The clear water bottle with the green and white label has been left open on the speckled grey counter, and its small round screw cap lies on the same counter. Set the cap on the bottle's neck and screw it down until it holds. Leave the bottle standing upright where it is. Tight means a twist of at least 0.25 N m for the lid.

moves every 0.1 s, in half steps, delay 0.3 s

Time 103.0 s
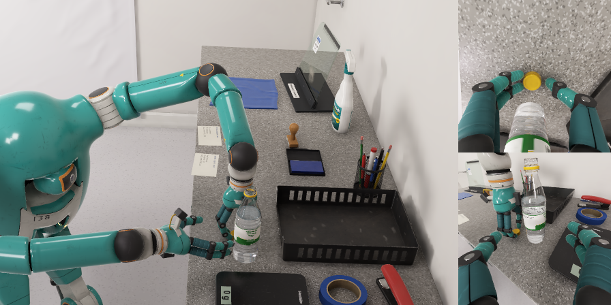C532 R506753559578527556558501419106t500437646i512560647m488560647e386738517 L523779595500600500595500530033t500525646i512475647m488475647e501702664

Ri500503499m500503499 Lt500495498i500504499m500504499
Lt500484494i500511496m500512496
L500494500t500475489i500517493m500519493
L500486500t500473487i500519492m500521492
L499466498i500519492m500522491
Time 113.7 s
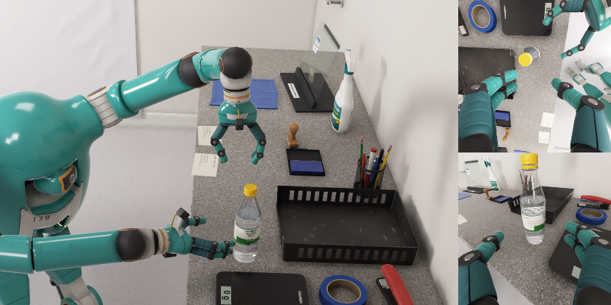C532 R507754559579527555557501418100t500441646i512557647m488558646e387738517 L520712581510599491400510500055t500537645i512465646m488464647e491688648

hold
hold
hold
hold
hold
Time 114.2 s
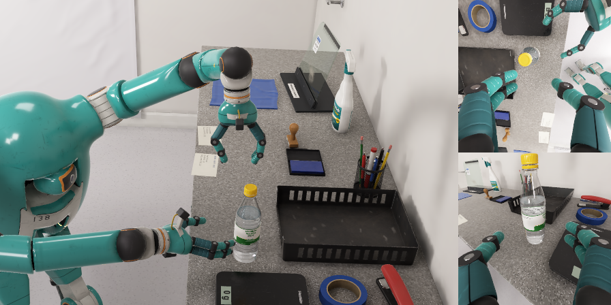C532 R507754559579527555557501418100t500441646i512557647m488558646e387738517 L520712581509599491400509500055t500537645i512465646m488464647e491688648

hold
hold
hold
hold
hold
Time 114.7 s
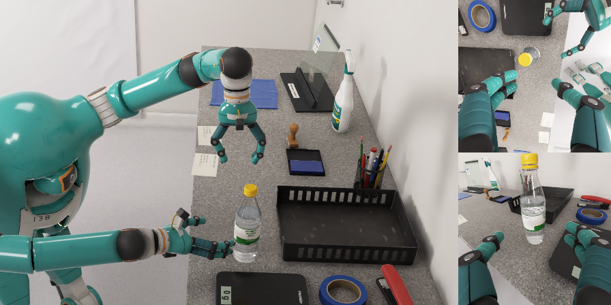C532 R507754559579527555557501418100t500441646i512557647m488558646e387738517 L520712581509599491400509500055t500537645i512465646m488464647e491688648

done
